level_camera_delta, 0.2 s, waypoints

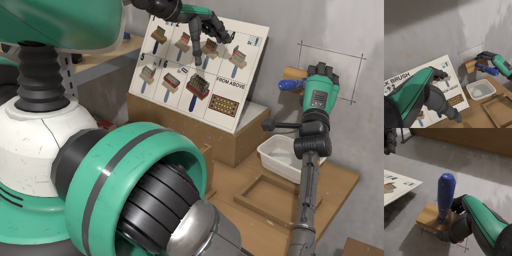R 294 426 893, 18 28 94, 19 -95 24, 54, tips 16 9 125, 21 78 126, 4 79 125, -12 78 121, -28 79 110. L 48 335 902, 39 92 -8, -63 20 -75, 96, tips 15 12 123, 21 -104 125, 4 -106 126, -12 -107 122, -28 -105 102. Base. Camera 692, -1 53 85, 100 1 0

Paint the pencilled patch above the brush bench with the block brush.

R500499501500500500485t501529496i500485497m501494498r499496500l500500500 L500500500t500500499i500498499m500500500r500500500l500500500 B500500500
